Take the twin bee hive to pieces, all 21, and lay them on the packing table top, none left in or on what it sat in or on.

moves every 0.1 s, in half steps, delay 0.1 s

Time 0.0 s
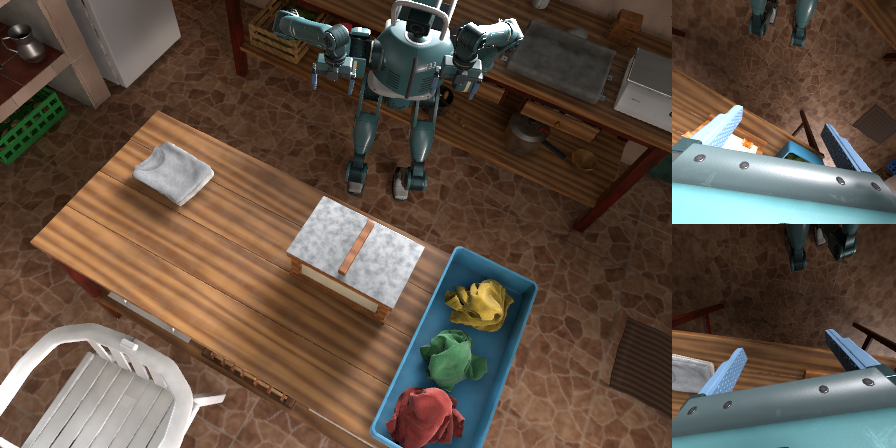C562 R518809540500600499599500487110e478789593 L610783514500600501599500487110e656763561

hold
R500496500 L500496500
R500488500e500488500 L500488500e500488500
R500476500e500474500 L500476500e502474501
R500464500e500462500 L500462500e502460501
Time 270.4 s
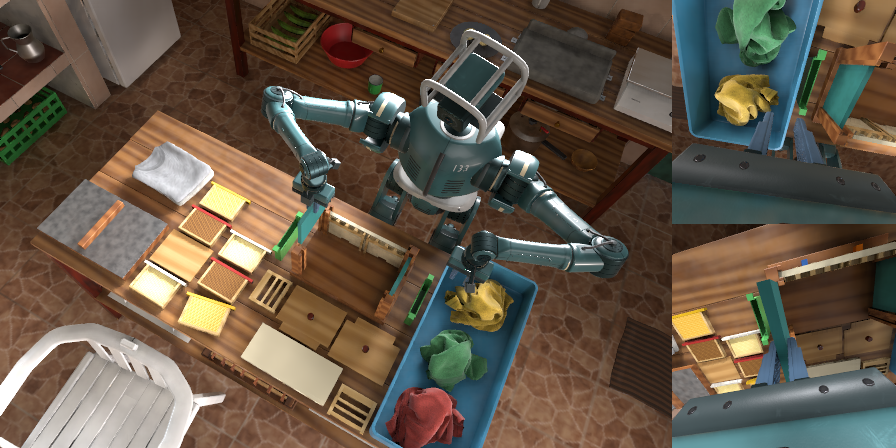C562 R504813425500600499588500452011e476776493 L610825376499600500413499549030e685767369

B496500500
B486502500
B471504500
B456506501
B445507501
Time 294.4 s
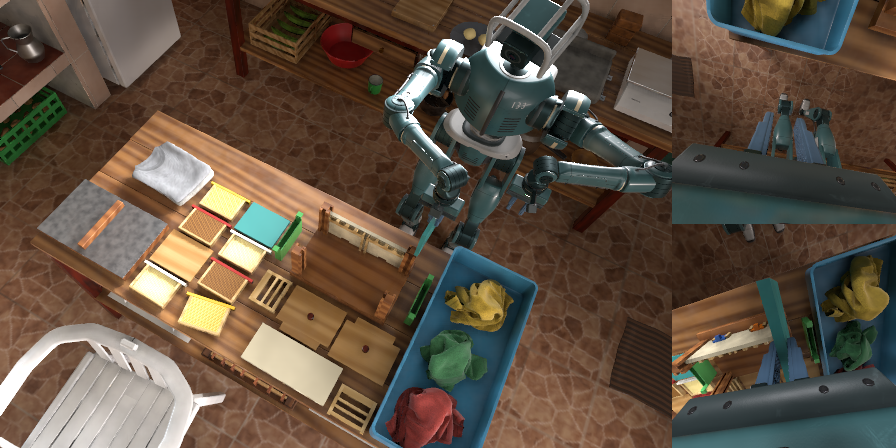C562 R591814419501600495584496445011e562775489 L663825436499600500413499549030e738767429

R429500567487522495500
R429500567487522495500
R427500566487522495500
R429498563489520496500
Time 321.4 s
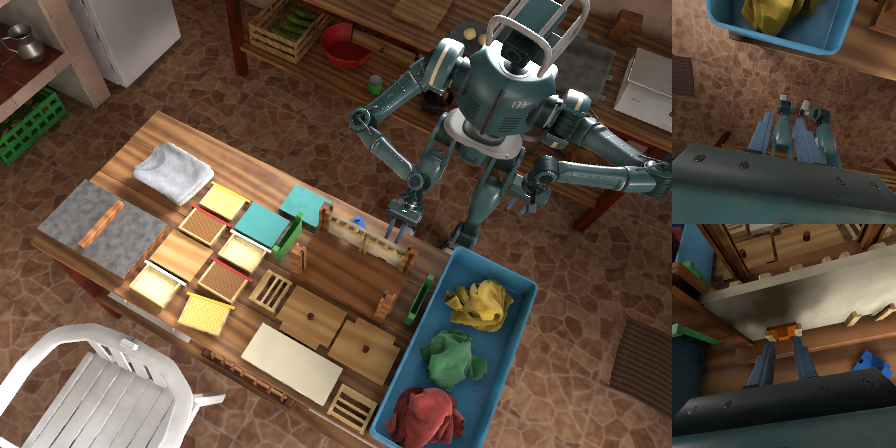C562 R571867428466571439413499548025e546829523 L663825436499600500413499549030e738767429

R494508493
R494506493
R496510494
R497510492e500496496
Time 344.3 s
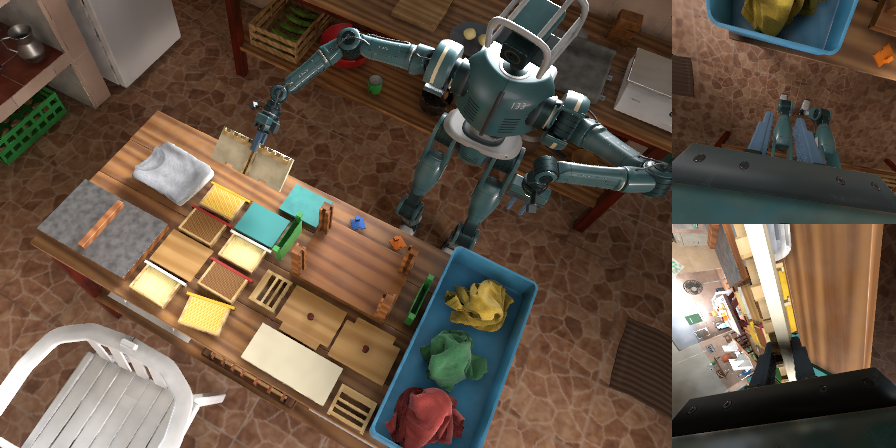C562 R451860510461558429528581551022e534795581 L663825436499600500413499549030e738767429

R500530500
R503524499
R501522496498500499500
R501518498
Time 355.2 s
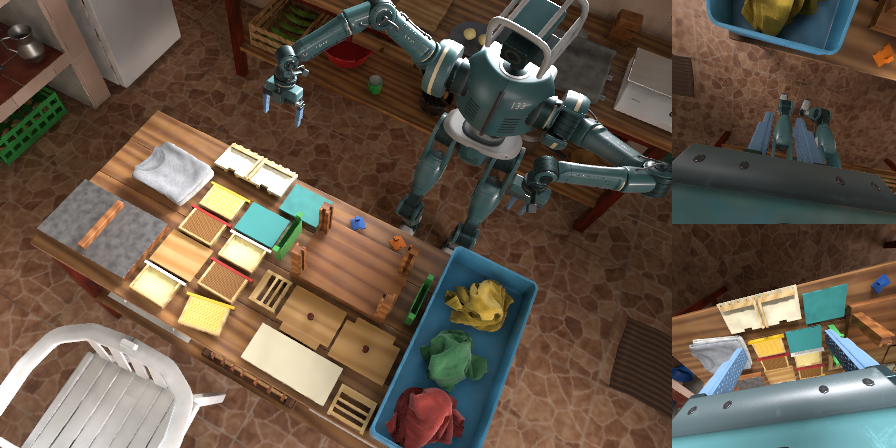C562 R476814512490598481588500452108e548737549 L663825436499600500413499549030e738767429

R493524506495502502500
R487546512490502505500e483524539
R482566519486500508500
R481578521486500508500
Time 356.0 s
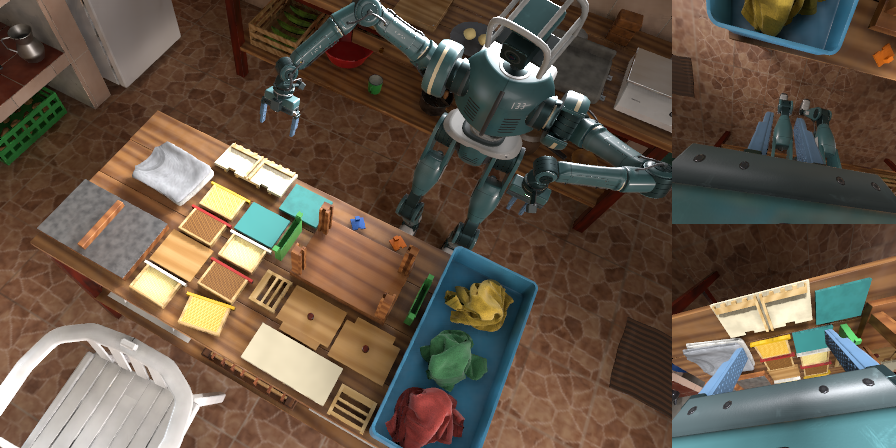C562 R471836518482593468587500451108e540749565 L663825436499600500413499549030e738767429

R477586527484500509500
R475584525484500509500
R475580525483502511500
R477580526484502509500
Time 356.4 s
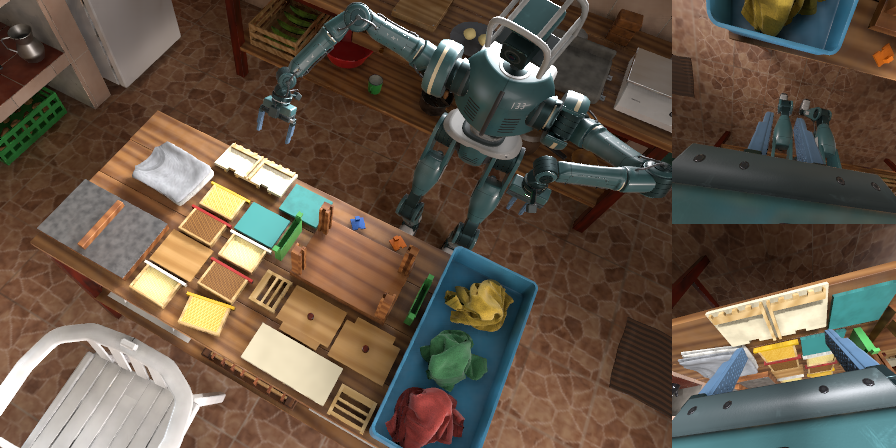C562 R466854523477587457588499452108e535764575 L663825436499600500413499549030e738767429

R478582524486500510500
R481582521486500508500e504614545
R485574516489500506500
R486564508
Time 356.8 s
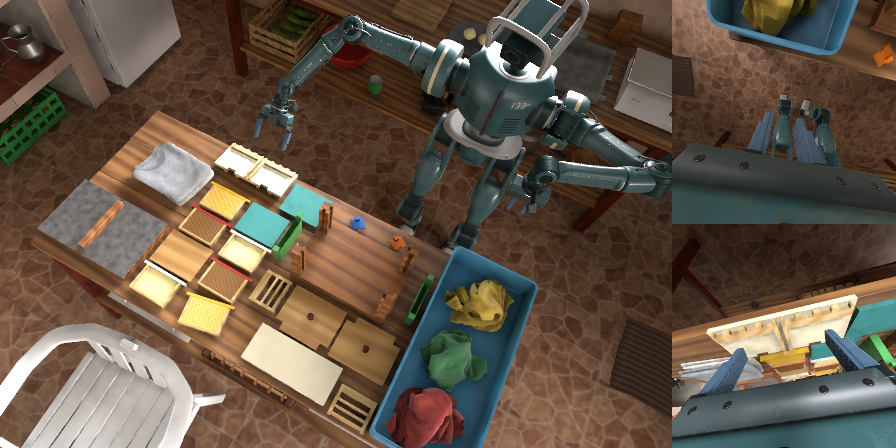C562 R462871529472581448587500451108e535785584 L663825436499600500413499549030e738768429

R489554502
R493550495499502502500
R495540496
R496534499
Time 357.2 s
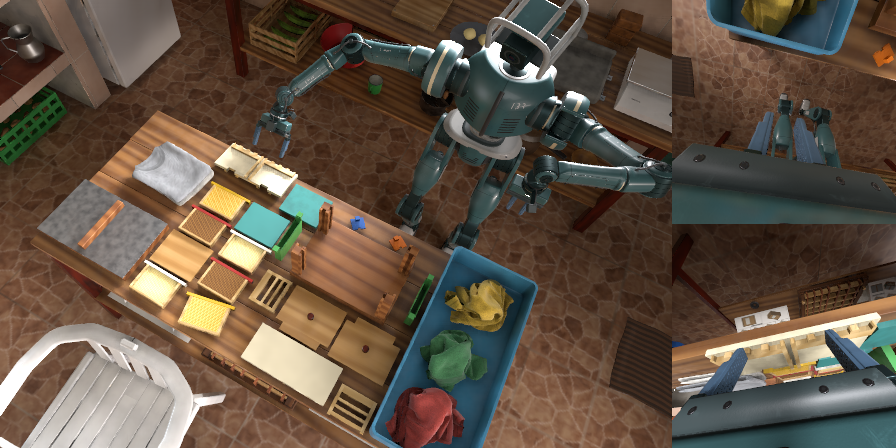C562 R460883529470578446587500451108e538807587 L663825436499600500413499549030e738768429

R498526499
R498520499
R497510501
R500504500
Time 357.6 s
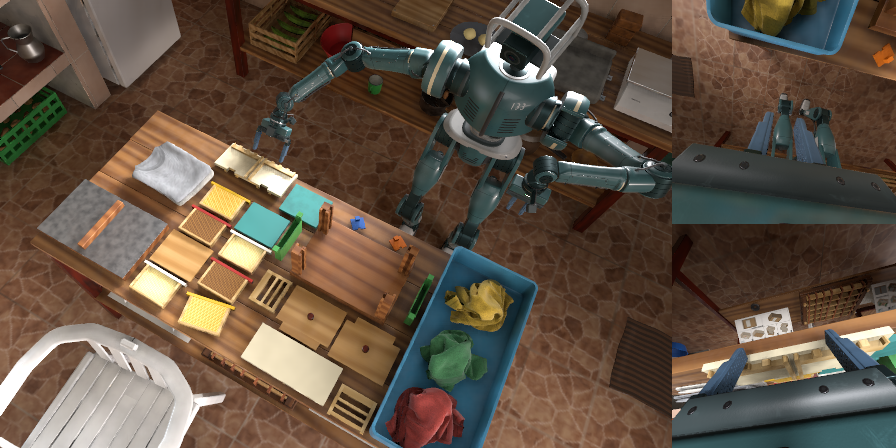C562 R459889529469578446587500451108e539814585 L663825436499600500413499549030e738768429

hold
hold
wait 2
R499500497
R496500494
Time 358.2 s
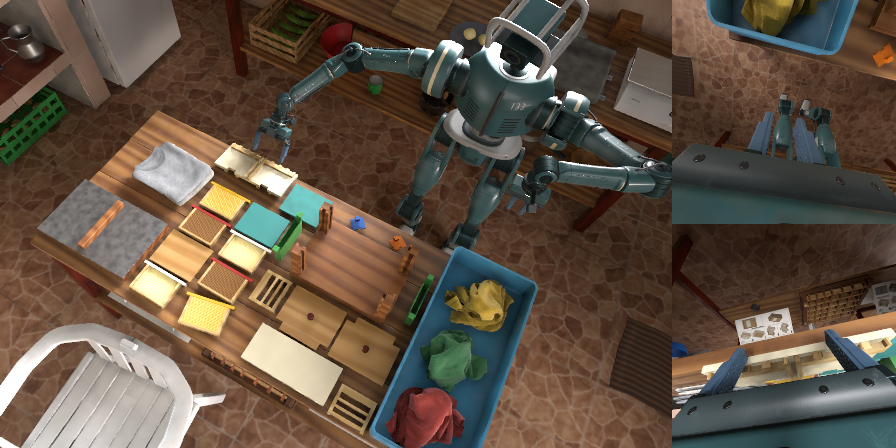C562 R459889529469578446587500451108e539814585 L663825436499600500413499549030e738768429

R495500490
R495498490
R497500490
R495500490
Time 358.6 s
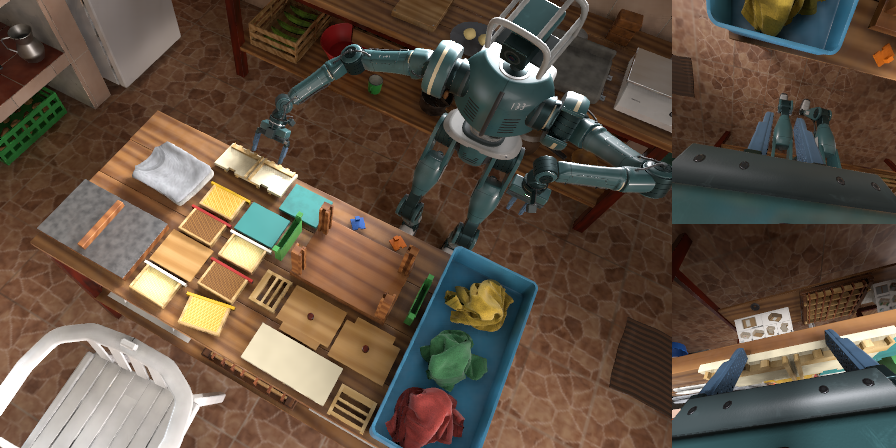C562 R458889527469578446587500451108e539815583 L663825436499600500413499549030e738768429

R495500490
R494500489
R494500489
R494500489
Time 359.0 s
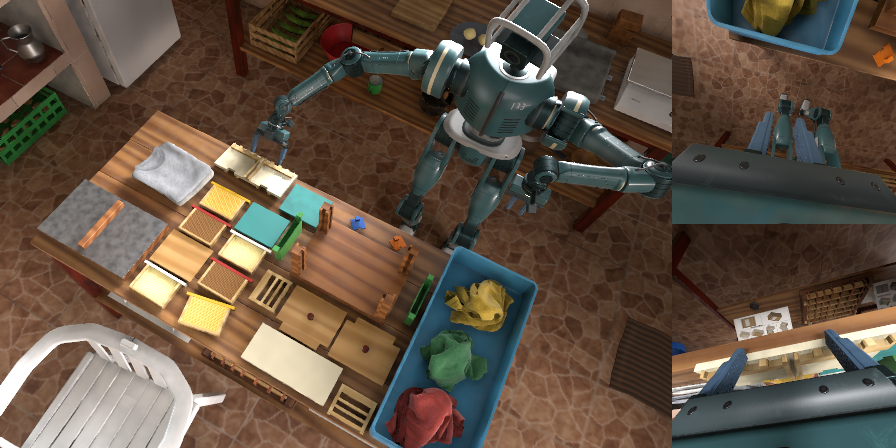C562 R457889525469578446587500451108e538816581 L663825436499600500413499549030e738768429

R495500490
R495498490501498498500
R497500492
R498498495500500500500
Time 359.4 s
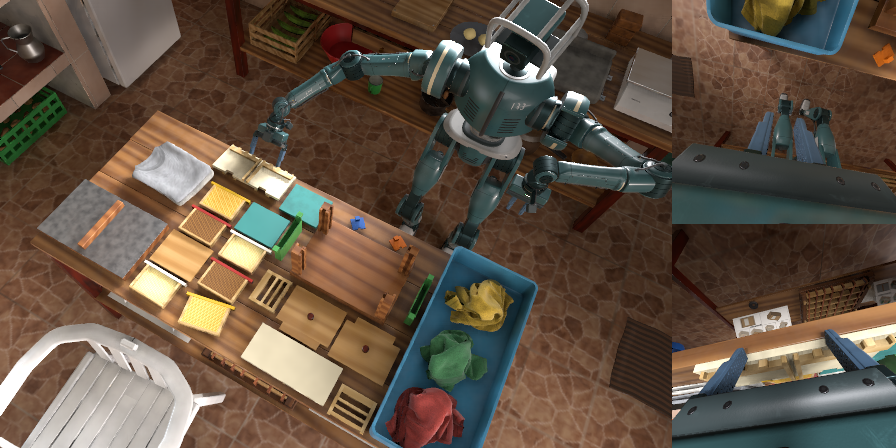C562 R456889523470579446587500451108e538818579 L663825436499600500413499549030e738768429

hold
hold
R500498504 L500500500500500500512
R509492521
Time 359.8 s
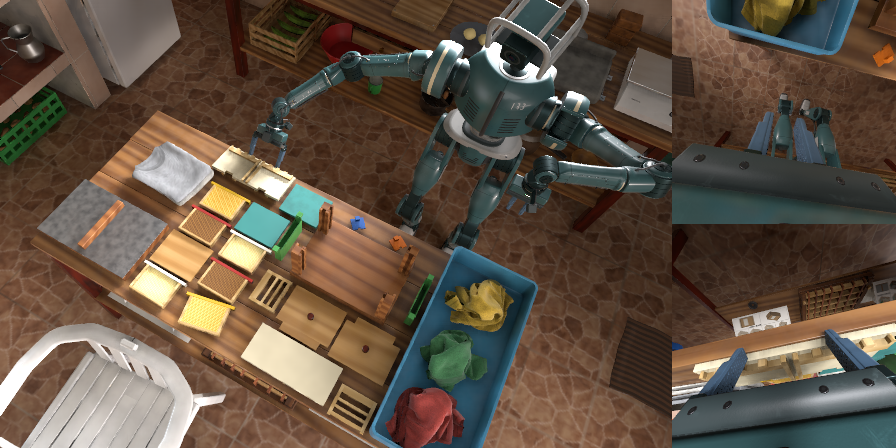C562 R456889522470579446587500451108e537818578 L663825436499600500413499549030e738768429

R517478534 L500500500500500500522
R525454531503500499500
R527432519508500497500 L500500500500500500515
R528420504510500495500
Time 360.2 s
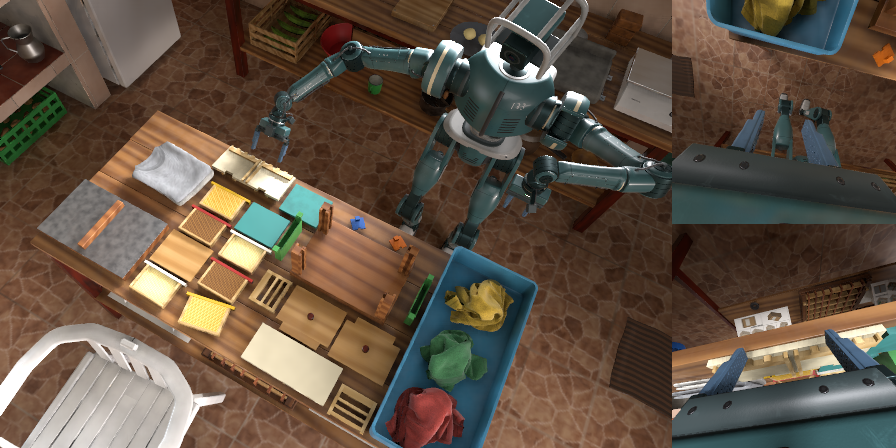C562 R459884528470579447587500451108e538809586 L663825436499600500413499549053e738768429

R527418495511498494500e481348476 L500500500500500500514
R526416495512498492500
R523412502509500493500 L500500500500500500514
R521414506511500494500
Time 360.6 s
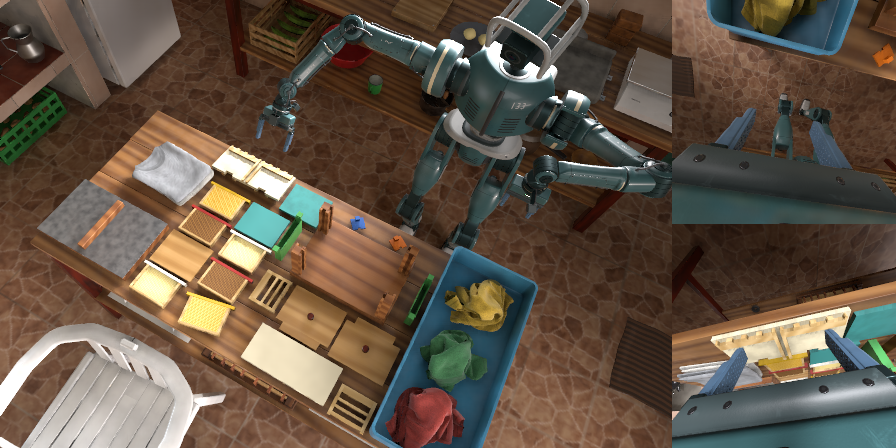C562 R465867528474584453588500452108e535780583 L663825436499600499413499549076e738767429

R518414503511500494500 L500500500500500500514
R517424500508500495500
R515436499508500497500 L500500500500500500514
R512452502508500497500
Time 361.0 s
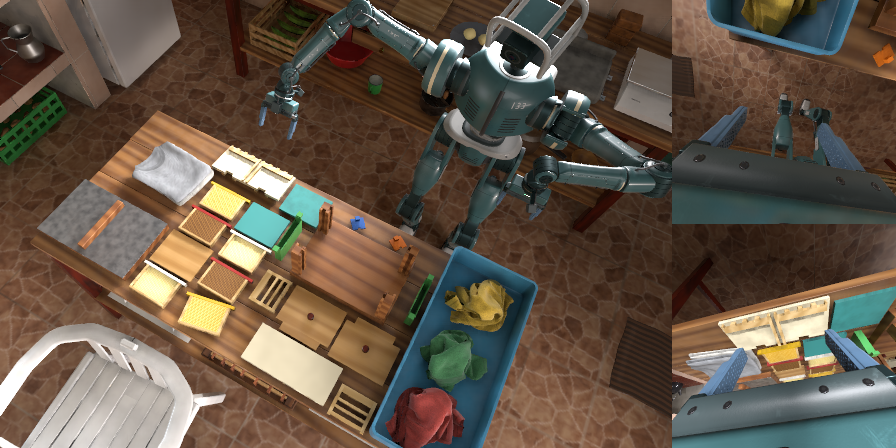C562 R469850528477588459587500451108e538761579 L663825436499600500413499549099e738767429

R508462501506500496500
R504478500
hold
hold
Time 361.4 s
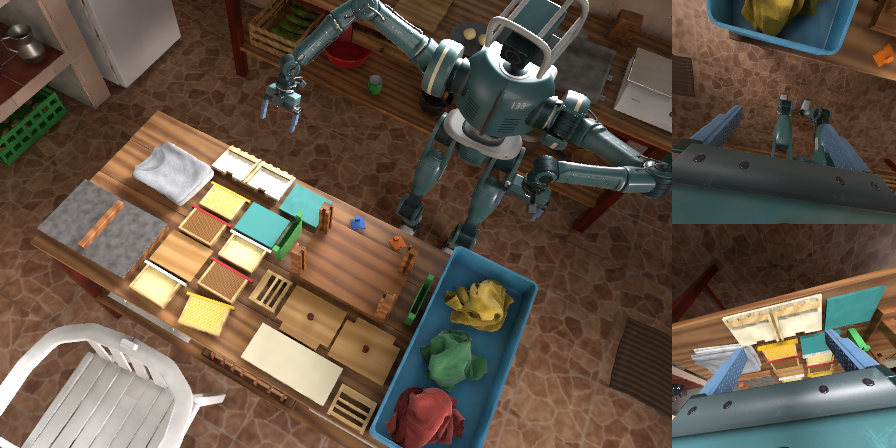C562 R471841528479590463587500451108e541754577 L663825436499600499413499549110e738767429

hold
hold
hold
hold
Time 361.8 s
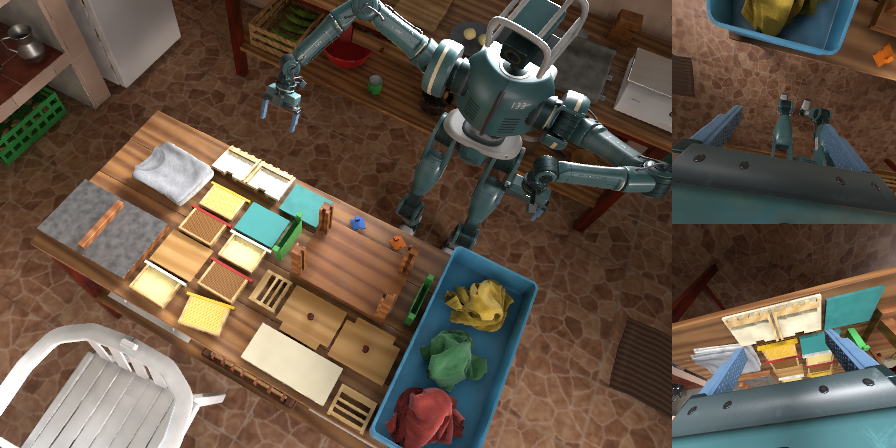C562 R471841528479590463587500451108e541754577 L663825436499600499413499549110e738767429

hold
hold
hold
hold
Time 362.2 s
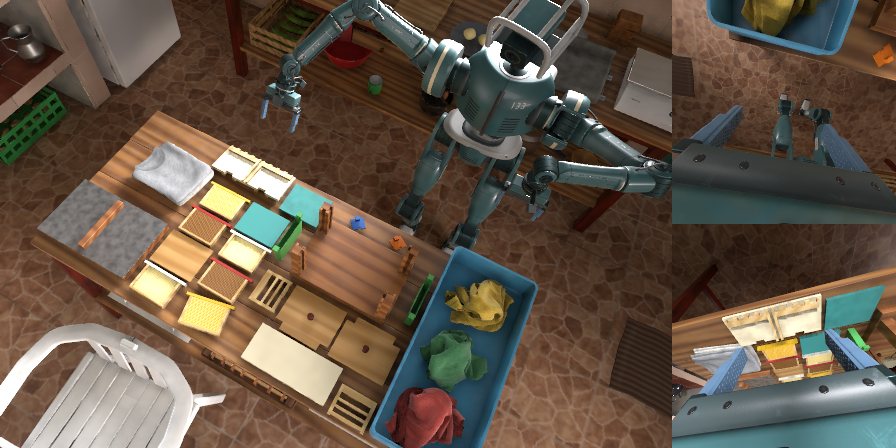C562 R471841528479590463587500451108e541754577 L663825436499600499413499549110e738767429

done
